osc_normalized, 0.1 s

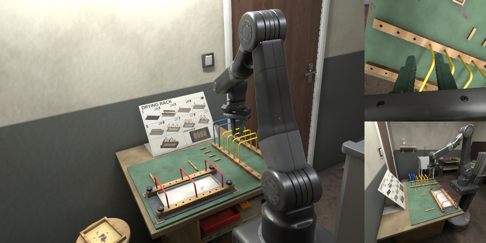R 490 -135 203, 0 0 -100, 89 45 0, 26. Base. Camera -362 469 690, 86 -35 -37, -41 -91 -10

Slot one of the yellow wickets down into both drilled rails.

[0.058, -0.103, -0.040, -0.005, 0.004, -0.227, 0.53, 0.000, 0.000, 0.000]
